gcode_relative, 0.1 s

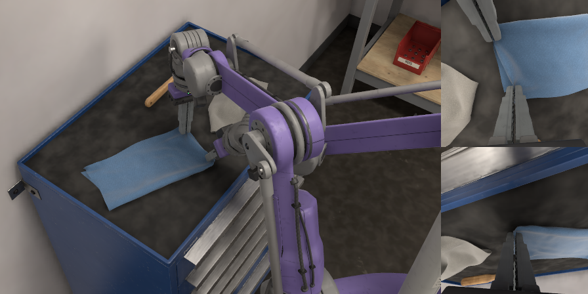R 396 269 983, 45 28 -85, -38 92 11, 2. L 483 322 997, -8 8 -99, -29 95 10, 2. Camera -391 416 1974, 63 -13 -77, -18 -98 2

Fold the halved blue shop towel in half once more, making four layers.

T1 G91 G1 X0.0 Y-0.5 Z-0.4 A0.0 B0.0 C0.0 S0.0
T2 G91 G1 X0.2 Y-0.6 Z0.0 A0.1 B0.0 C-0.1 S0.0
